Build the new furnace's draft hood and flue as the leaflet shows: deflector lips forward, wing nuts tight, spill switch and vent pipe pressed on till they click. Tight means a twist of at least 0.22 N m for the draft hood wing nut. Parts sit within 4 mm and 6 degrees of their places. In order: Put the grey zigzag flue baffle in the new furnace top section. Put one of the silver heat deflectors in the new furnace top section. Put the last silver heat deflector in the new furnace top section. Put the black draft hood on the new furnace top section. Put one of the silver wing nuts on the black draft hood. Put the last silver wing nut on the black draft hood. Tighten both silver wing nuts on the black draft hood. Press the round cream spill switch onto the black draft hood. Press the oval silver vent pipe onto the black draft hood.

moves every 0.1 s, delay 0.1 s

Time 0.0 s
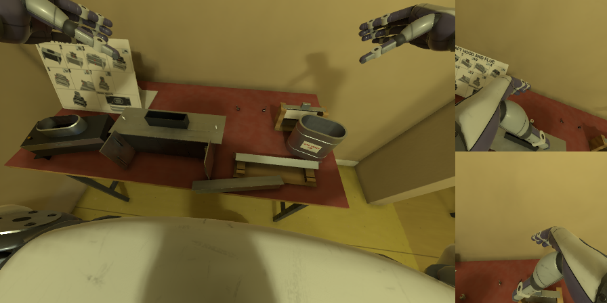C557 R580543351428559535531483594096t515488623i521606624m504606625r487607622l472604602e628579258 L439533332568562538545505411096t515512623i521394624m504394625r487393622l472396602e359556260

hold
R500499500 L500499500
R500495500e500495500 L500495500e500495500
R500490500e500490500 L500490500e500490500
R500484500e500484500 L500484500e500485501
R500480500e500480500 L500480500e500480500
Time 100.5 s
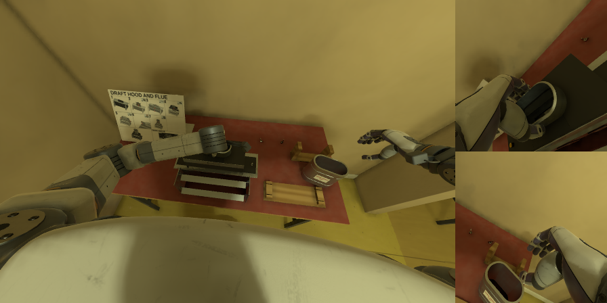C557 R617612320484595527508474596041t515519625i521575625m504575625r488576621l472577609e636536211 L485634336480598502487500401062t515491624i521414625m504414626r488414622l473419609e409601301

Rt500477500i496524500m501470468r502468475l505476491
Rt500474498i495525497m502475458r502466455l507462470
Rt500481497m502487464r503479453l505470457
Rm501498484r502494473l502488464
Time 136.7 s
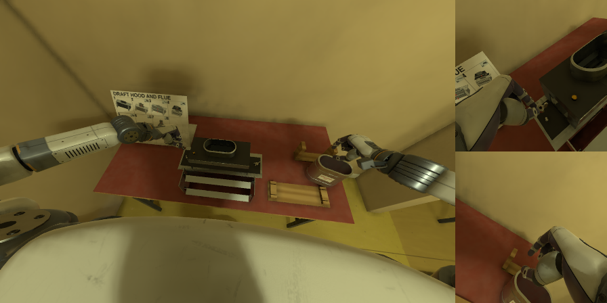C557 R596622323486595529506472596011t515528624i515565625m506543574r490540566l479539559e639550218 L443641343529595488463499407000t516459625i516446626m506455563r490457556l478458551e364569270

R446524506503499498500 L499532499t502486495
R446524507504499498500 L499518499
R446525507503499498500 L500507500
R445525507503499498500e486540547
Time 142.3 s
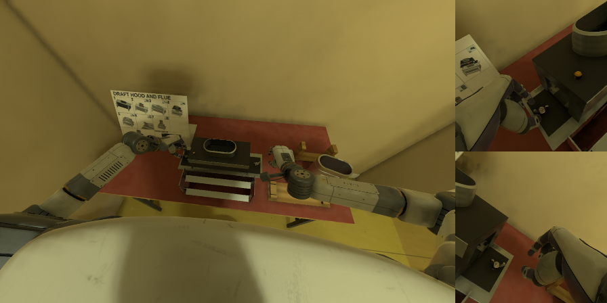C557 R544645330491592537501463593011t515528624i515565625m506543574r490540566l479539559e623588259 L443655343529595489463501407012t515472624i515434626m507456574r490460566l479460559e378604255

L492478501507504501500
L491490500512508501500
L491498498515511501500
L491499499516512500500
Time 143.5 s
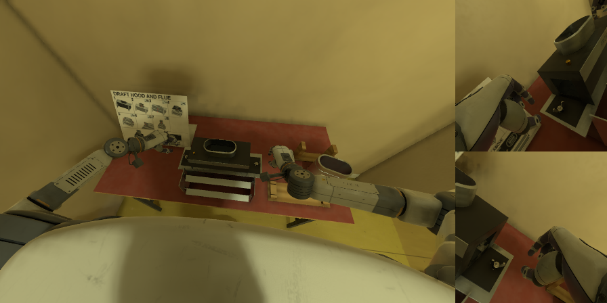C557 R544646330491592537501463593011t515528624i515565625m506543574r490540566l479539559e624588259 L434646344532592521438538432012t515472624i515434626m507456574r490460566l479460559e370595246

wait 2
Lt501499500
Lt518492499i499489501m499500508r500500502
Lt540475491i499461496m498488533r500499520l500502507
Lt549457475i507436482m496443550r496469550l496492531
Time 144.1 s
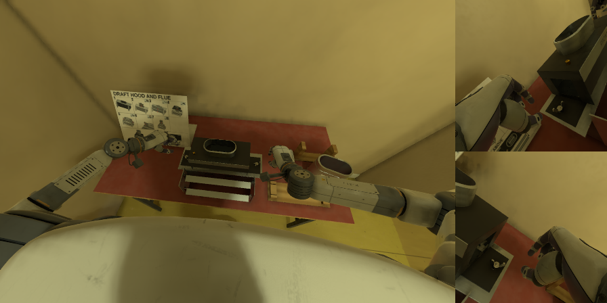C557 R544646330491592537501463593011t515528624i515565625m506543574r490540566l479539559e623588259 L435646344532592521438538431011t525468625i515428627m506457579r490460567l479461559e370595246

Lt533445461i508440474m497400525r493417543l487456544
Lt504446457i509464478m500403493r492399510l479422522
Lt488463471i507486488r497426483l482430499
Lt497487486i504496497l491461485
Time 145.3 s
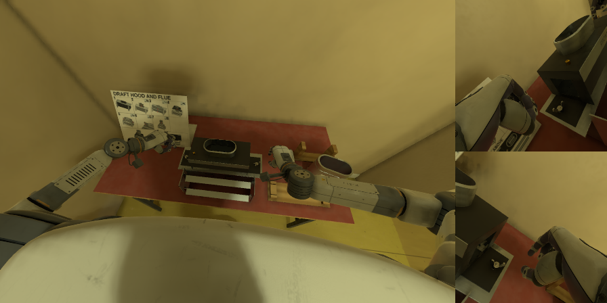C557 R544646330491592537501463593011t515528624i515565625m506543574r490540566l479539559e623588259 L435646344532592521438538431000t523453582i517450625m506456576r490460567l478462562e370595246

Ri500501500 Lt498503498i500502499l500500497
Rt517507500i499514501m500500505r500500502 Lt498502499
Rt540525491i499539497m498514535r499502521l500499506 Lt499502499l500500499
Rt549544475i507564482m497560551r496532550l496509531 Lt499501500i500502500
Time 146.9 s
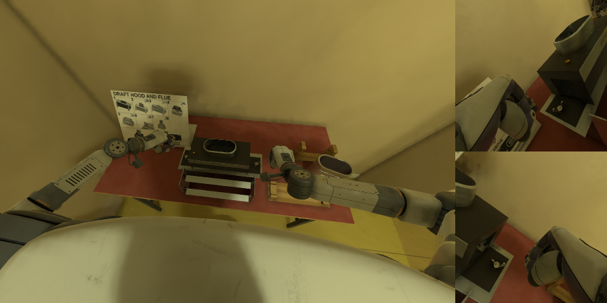C557 R544645330491592537501463593000t524547582i517551625m506544576r490540571l478539563e623588259 L435646344532592521438538431000t521456580i518453624m506456574r490460566l478461559e370595246

R498502501t497497498i500497499r500500495l500500496 L503501500
R488508504l500500498 L513508500
R477516508 L524515500
R470521510 L532520501
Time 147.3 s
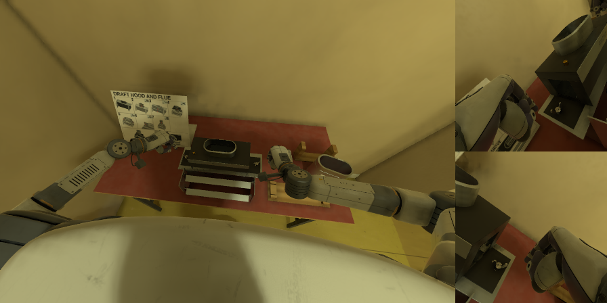C557 R542647331491592537501463593000t521545580i517548624m506543574r490540566l478539560e622589261 L437647344532592521438538432000t521456580i518453624m506456574r490460566l478461559e371596246

R472522510 L531522501
R482522506e482516511 L521523500
R492521502e490509505 L509521500
R499515500 L501514500
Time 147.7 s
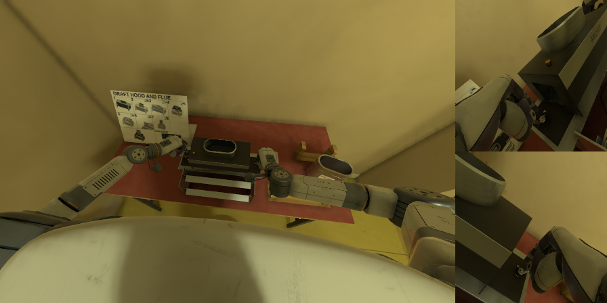C557 R533656334491592537501463593000t521544580i517548624m506543574r490540566l477539560e613597266 L447656344532592521438538431000t521456580i518453624m506456574r490460566l478461559e377604248

R501508499 L501508498
R508502496 L503503492500501500500
R513500492 L505501486
R514500486 L501499481
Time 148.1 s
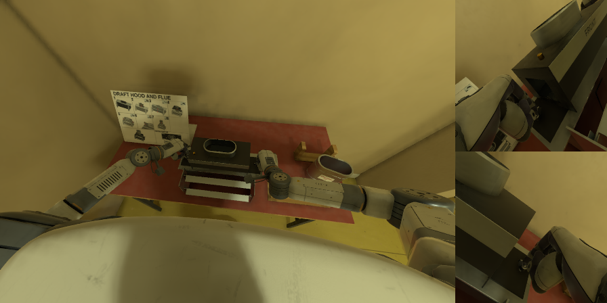C557 R534659333491592537501463593000t521544580i517548624m506543574r490540566l477539560e613599266 L448659342533592521437538432000t521456580i518453624m506456574r490460566l478461559e378606248

R509500483 L496499480
R502500482 L489500484i500503499
R494499485 L485500491
R487500490i500498500 L483501501i500504499
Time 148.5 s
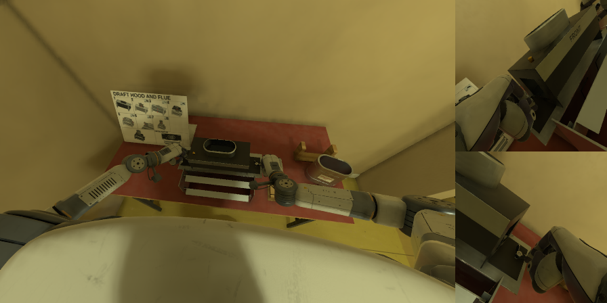C557 R537659327491592537501463593000t521544580i517549625m506543574r490540566l477539560e616598261 L446659336533592521437538432000t521456580i517450625m506456574r490460566l478461559e375603243

R482500498e489508509 L485501509i500504499
R479500506 L489500518
R480500514i500501500 L494500522
R486500519 L501500523
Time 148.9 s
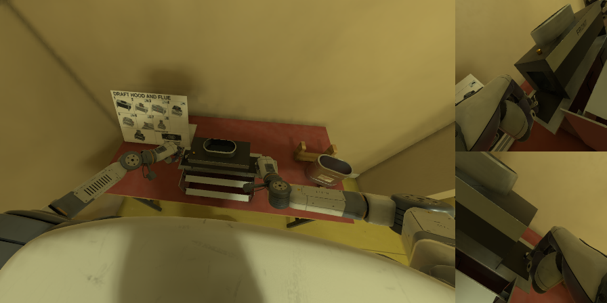C557 R531659327491592537501463593000t521544580i518545623m506543574r490540566l477539560e613600263 L442659340533592521437538432000t521456580i518456623m506456574r490460566l478461559e374602244

R493500521 L507500520
R502500519i499506502 L513500514i499495502
R508500514 L516500506
R515500507i499507502 L516500497i498492503
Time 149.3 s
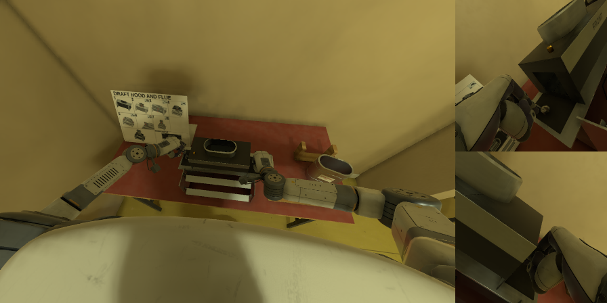C557 R529659333491592537501463593000t521544580i518544623m506543574r490540566l477539560e610601267 L445659346533592521437538432000t521456580i518456623m506456574r490460566l478461559e378605249

R519500500i499504501e513489494 L514500488
R521500493i499504501 L510500481i499495502
R518500486i499505502 L504500477i499497501
R513501481 L498500478
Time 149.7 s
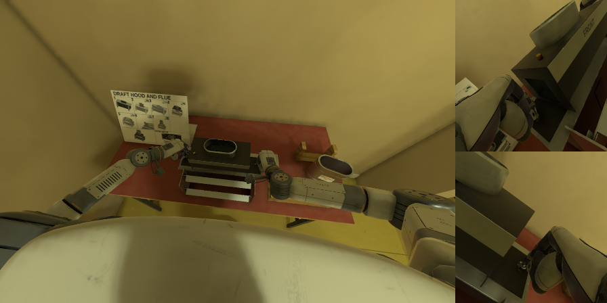C557 R536659332491592537501462593000t521544580i517549625m506543574r490540566l477539560e615598263 L449659340533592521437538432000t521456580i516447626m506456574r490460566l478461559e377604246

R506501479i499504501 L491500481i499500500
R496501482i499500500 L486501488
R488500487i500498500 L484501496i500503499
R482500496i500498499 L484501506i500505499
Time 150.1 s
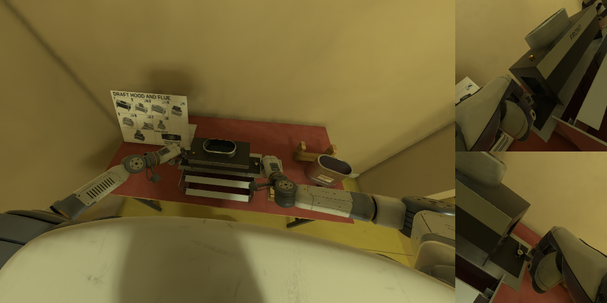C557 R536659326491592537501463593000t521544580i516552626m506543574r490540566l477539560e616598261 L445659336533592521437538432000t521456580i516444627m506456574r490460566l478461559e374601243

R479500503e487508512 L487501514i501507498
R481500511 L492500521i501507498
R484500517i500498500 L496501524i501507498
R490500521 L500501524
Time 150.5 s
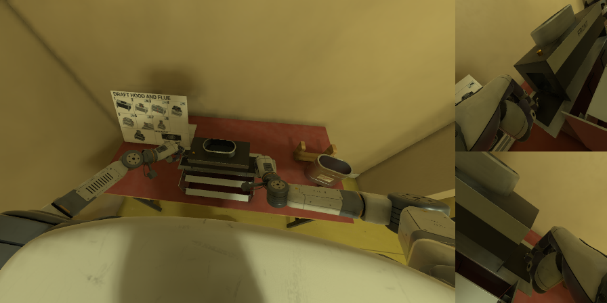C557 R529659328491592537501463593000t521544580i517548624m506543574r490540566l477539560e611601264 L443659340534592520437538432000t521456580i518451625m506456574r490460566l478461559e374602246

R496500522i500499500 L503502522i500502499
R505501518i500499500 L505503517i499497501
R511501513i499504502 L510503507i498494503
R519500504i499505502 L513502493i498491504
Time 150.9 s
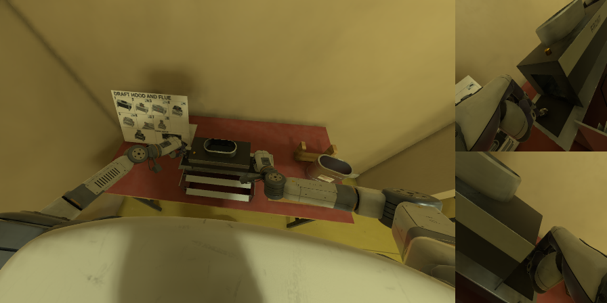C557 R530659334491592537501463593000t521544580i518542623m506543574r490540566l477539560e610601267 L446659345533592520437538432000t521456580i520465619m506456574r490460566l478461559e378605250

R522500495i499506502e515490491 L512502484
R520500488i499506502 L508502478e492493489
R516501483i499505501 L502504478i498493502
R508501481 L493501483i499496501
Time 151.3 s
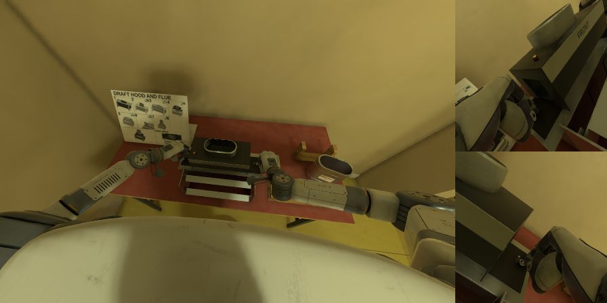C557 R536659332491592538501462593000t521544580i517550625m506543574r490540566l477539560e614598264 L449659339532592521437538432000t521457581i518457623m506456574r490460566l478461559e376603248

R498501481 L487500488i500498501
R489500486i500499500 L484499497
R484500494 L484500505i500498501
R482500503 L489501513i499498501
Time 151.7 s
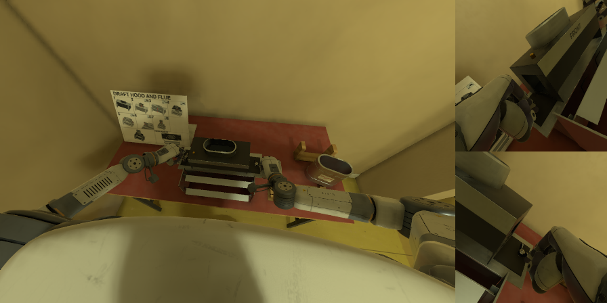C557 R535659326491592537501463593000t521544580i517548625m506543574r490540566l477539560e616599261 L444659336532592521437538432000t521456580i518454624m506456574r490460566l478461559e373599244

R483501509 L493501517i499498501
R489501509e491502510 L496501513i499497501
Ri499504501 L498501507
Li499496501
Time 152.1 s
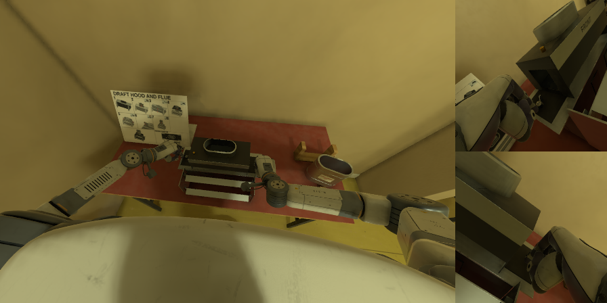C557 R530660327491592537501463593000t521544580i517547624m506543574r490540566l477539560e612602263 L441659340533592521437538432000t521456580i518455624m506456574r490460566l478461559e374601246

Li499495501
Ri499505502
R498500506i499505502 L502500506i499497501
R494500513 L504501514i499495502
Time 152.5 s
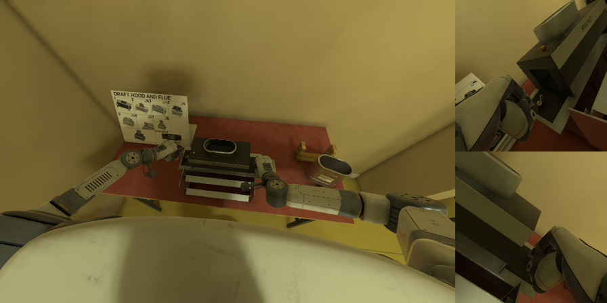C557 R530660327491592537501463593000t521544580i517548625m506543574r490540566l477539560e612601264 L441660341533592521437538432000t521456580i518454623m506456574r490460566l478461559e374601246

R495500519i499503501 L508501517
R499500519i500502500 L511501515i499495502
R508500515 L514500507i499495502
R514500509i499503501 L516500499
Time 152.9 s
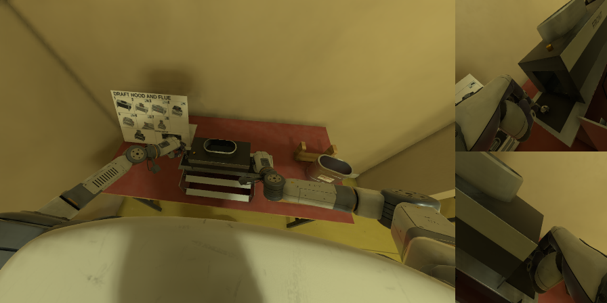C557 R529660333491592537501463593000t521544580i517548624m506543574r490540566l477539560e610602267 L444660346533592521437538432000t521456580i517452624m506456574r490460566l478461559e377603250

R518500501i499507502 L514500490i500498501
R519500494i499506502 L511500483
R517500488i500499500e514492490 L505500480i500498500
R514501484i500499499 L500500479
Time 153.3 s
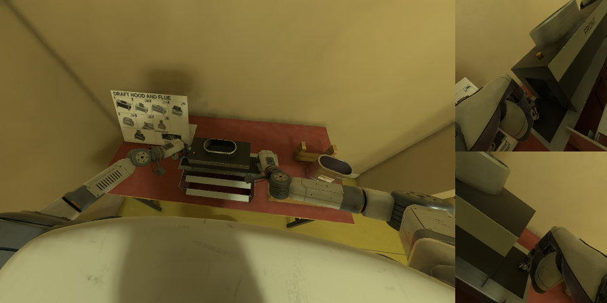C557 R534660333491592537501463593000t521544580i517552626m506543574r490540566l477539560e613600264 L449660342533592521437538432000t521456580i517449625m506456574r490460566l478461559e377604250

R508501482i500497499 L493501481i500501499
R501501481i500498499 L488501484
R493500485i501496499 L485500492
R487500490 L484500500
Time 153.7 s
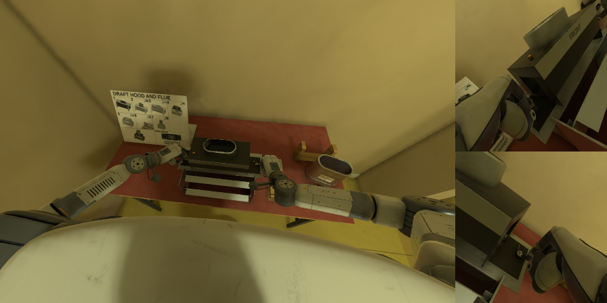C557 R536660326491592537501463593000t521544580i516553626m506543574r490540566l477539560e616598260 L445659335533592521437538432000t521456580i517453624m506456574r490460566l478461559e372599245

R482500498i501495499 L486500510i499498501
R481500505i501495498 L489501517
R483500512e487505514 L494501521
R485500516i501495498 L500500522
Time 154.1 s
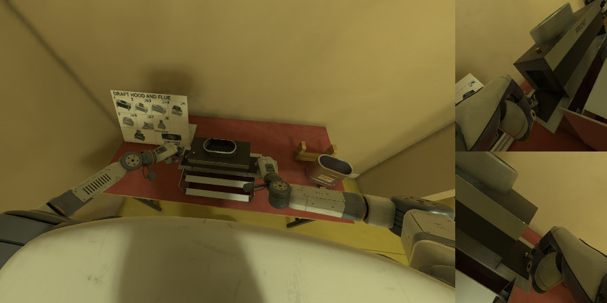C557 R531660327491592537501463593000t521544580i517547624m506543574r490540566l477539560e613601262 L442660339533592521437538432000t521456580i518454624m506456574r490460566l478461559e373600245

R491500519i500501500 L505500520
R497500519 L510501515
R506500516i499502501 L514500508
R512500510 L516500501
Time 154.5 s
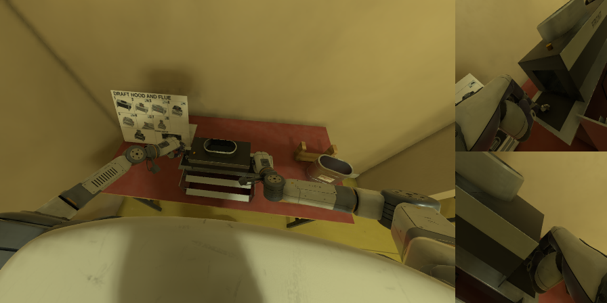C557 R529660333491592537501463593000t521544580i518542621m506543574r490540566l477539560e610602266 L444660346533592521437538432000t521456580i518455624m506456574r490460566l478461559e376603250

R517500503 L515500493i499495502
R519500497i500501500 L512500486i499495502
R518501492e513491491 L508501482i499496501e493493492
R515502490i500498499 L504501483
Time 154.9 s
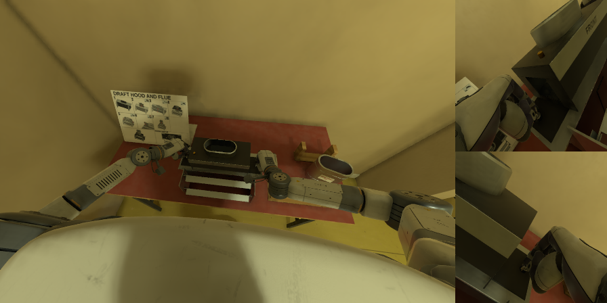C557 R534660333491592537501463593000t521544580i518544623m506543574r490540566l477539560e613600264 L449660343533592521437538432000t521456580i517449625m506456574r490460566l478461559e377604250

R511502492 L503501488i499499500
R505501497i500498499 L503501495i500503499
R502501499i500496499
R500500497i501496498 L498500497i501505498
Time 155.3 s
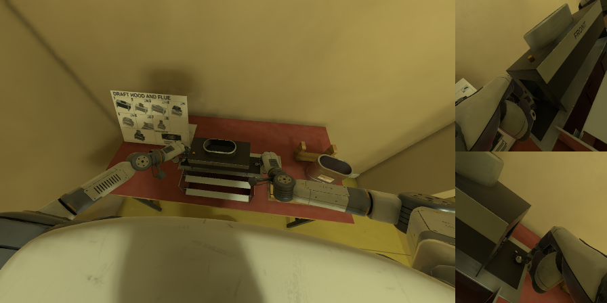C557 R537660332491592537501463593000t521544580i518546623m506543574r490540566l477539560e615598263 L450660340533592521437538432000t521456580i516446626m506456574r490460566l478461559e375602249

R499500491i501494497 L494500493i501505498
R498500486i501492496 L490500491i501506498
R495500485i501494498 L487500492
R493499486i501494498 L486499495i501507498
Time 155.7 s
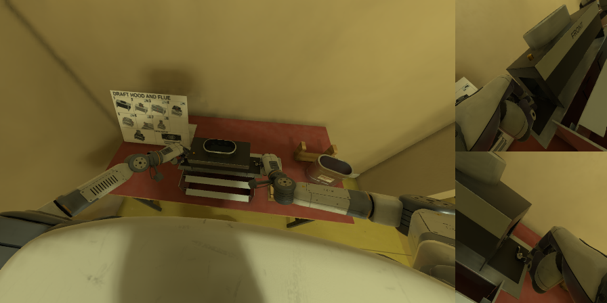C557 R537660328491592537501463593000t521544580i518543622m506543574r490540566l477539560e615599261 L447660337533592521437538432000t521456580i517448625m506456574r490460566l478461559e373599246

R492499491i501493497 L489500497i501508497
Ri499502501 L493500500i501508497
Ri499506503 Li500503499
L499500501i500502499
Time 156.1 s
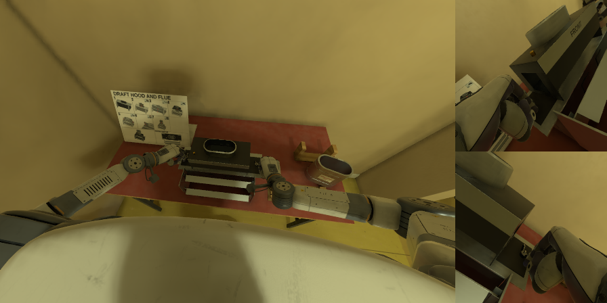C557 R535660326491592537501463593000t521544580i518541622m506543574r490540566l477539560e615600260 L444660336533592521437538432000t521456580i518456623m506456574r490460566l478461559e372598246

Ri499504501 Li500503499
R500500500 Li501504498
hold
Li501504498
R499500500 L501500500i499496502
R495499499i499503501 L507500502i498493504
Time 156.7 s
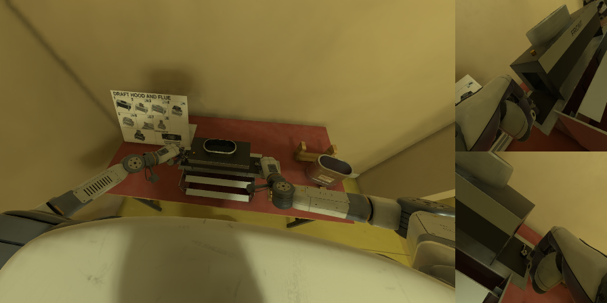C557 R535660326491592537501463593000t521544580i518545623m506543574r490540566l477539560e615600260 L444660336533592521437538432000t521456580i519460621m506456574r490460566l478461559e372598245

R491499499i499504501 L512499503
R488499502i500502501 L510493503i499495502
R488500506e491504510 L505486501
R489500508 L501480500
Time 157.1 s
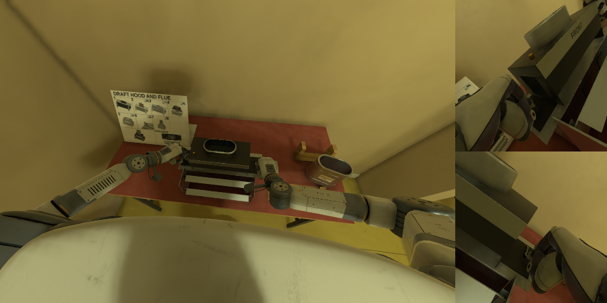C557 R532660326491592537501463593000t521544580i518546624m506543574r490540566l477539560e613601261 L447659337533592521437538432000t521456580i517454624m506456574r490460566l478461559e373599247

R491501508i500501500 L494477503
R495501502 L472473513
R498501498 L454471522
R499500500 L462479518
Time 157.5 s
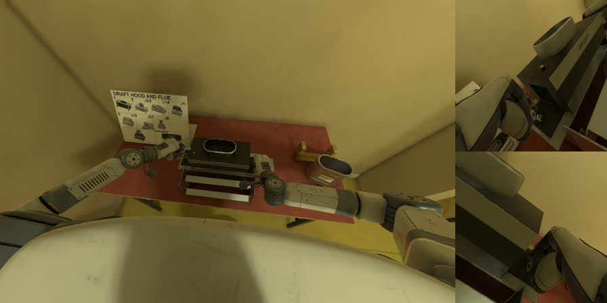C557 R528660328491592537501463593000t521544580i518546624m506543574r490540566l477539560e610602265 L444651339532592521437538432000t521456580i517452625m506456574r490460566l478461559e369593248

R500500505 L484491508
R501500511i499502501
R504500513
R505500513
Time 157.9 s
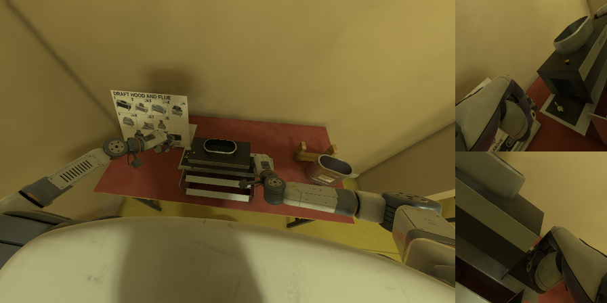C557 R529660330491592537501463593000t521544580i518545624m506543574r490540566l477539560e610603265 L434645344533592521437538432000t521456580i517452625m506456574r490460566l478461559e367589249

R506499510
R505500506
hold
hold
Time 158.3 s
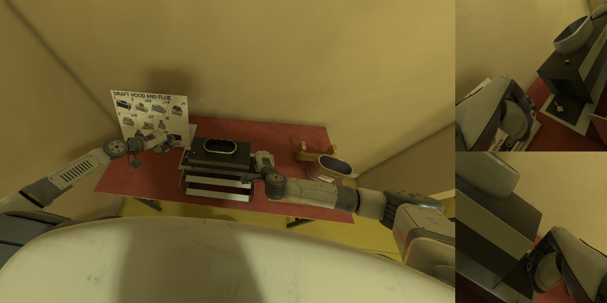C557 R530660333491592537501463593000t521544580i518544623m506543574r490540566l477539560e610602266 L434645344533592521437538432000t521456580i517452625m506456574r490460566l478461559e367589249

Ri499504501
hold
hold
R502500501i499507502
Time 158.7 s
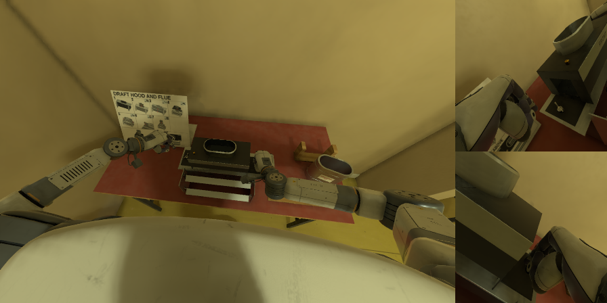C557 R530660334491592537501463593000t521544580i518544623m506543574r490540566l477539560e610602266 L434646344533592521437538432000t521456580i517452625m506456574r490460566l478461559e367589249

R501500500i499508503
R498500495e500500501
R495499491i499506502e499501501
R495493492i499505501
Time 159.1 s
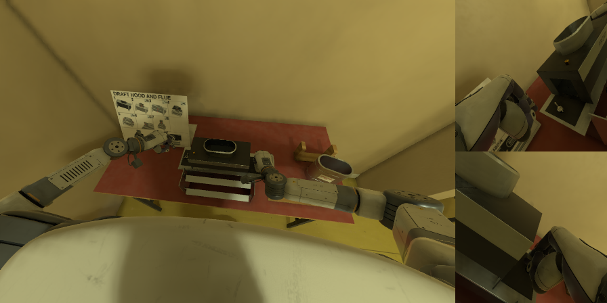C557 R530660333491592537501463593000t521544580i517548625m506543574r490540566l477539560e610602266 L434645344533592521437538432000t521456580i517452625m506456574r490460566l478461559e367589249

R497486496i500499500
R500480499i500498499
R507477499
R534473498i500499500e530472486
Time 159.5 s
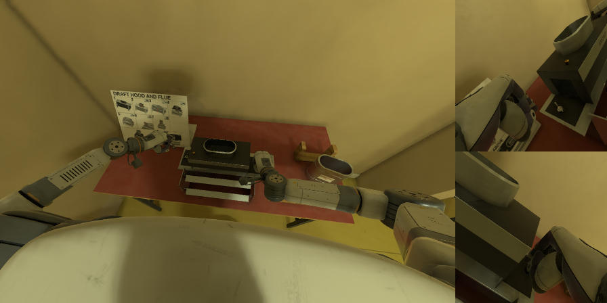C557 R529654331491592537501463593000t521544580i517548625m506543574r490540566l477539560e612600266 L434645344533592521437538432000t521456580i517452625m506456574r490460566l478461559e367589249

R556472497e544458473
R548480497
R520491498
hold
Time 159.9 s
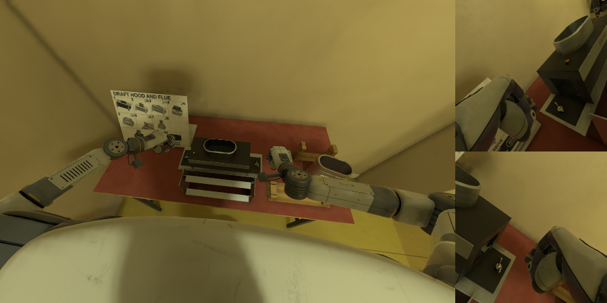C557 R544646330491592537501463593000t521544580i517548625m506543574r490540566l478539560e623588259 L434645344533592521437538432000t521456580i517452625m506456574r490460566l478461559e366589249

hold
hold
hold
R502500499
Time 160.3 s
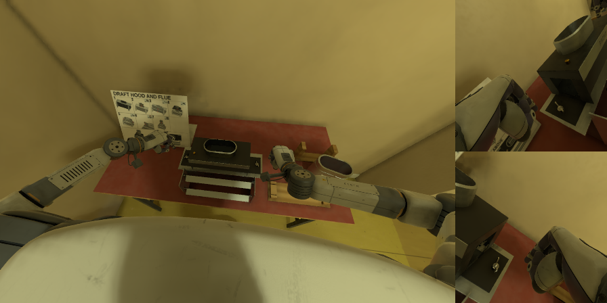C557 R545645330491592537501463593000t521544580i517548625m506543574r490540566l478539560e624588258 L435646344533592521437538432000t521456580i517452625m506456574r490460566l478461559e367589248

R502501499
hold
hold
hold
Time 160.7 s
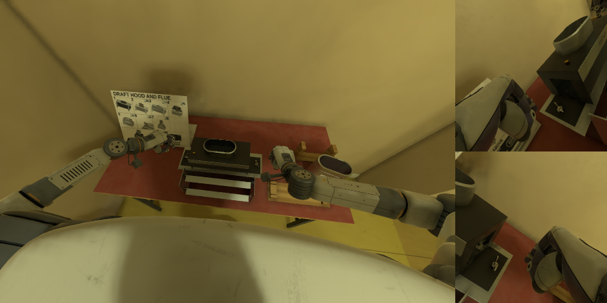C557 R545646330491592537501463593000t521544580i517548625m506543574r490540566l478539560e624588258 L434646344533592521437538432000t521456580i517452625m506456574r490460566l478461559e367589249

hold
R491505500
R480511499 L502501499
R471517499 L512509496
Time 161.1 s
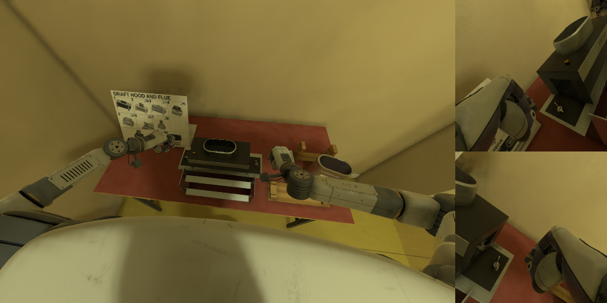C557 R543647330491592537501463593000t521544580i517548625m506543574r490540566l478539560e623589259 L434646344533592521437538432000t521456580i517452625m506456574r490460566l478461559e367589249

R469519499 L524517491
R471518499e477521514 L533522487
R476518499e480517512 L533522487
R485518500 L524524491
